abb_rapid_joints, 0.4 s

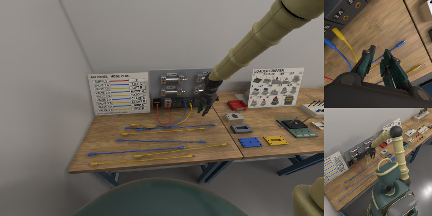R joints 148 7 7 117 -23 -31 65, 663 -211 110, 5 -4 -100, -69 -72 0, 24. Torso joints 555. Head 6 43. Camera 133 7 609, 73 7 -68, 10 -100 0
MoveAbsJ [148.5,6.5,6.9,117.3,-22.6,-31.2,65.4], vmax, fine, tool0;
g_MoveTo 23.8;
Set_torso [555.2];
Set_head [5.6,43.0];

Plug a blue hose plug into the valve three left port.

MoveAbsJ [148.6,4.4,2.5,119.0,-16.9,-28.7,73.6], vmax, fine, tool0;
Set_head [5.5,42.9];
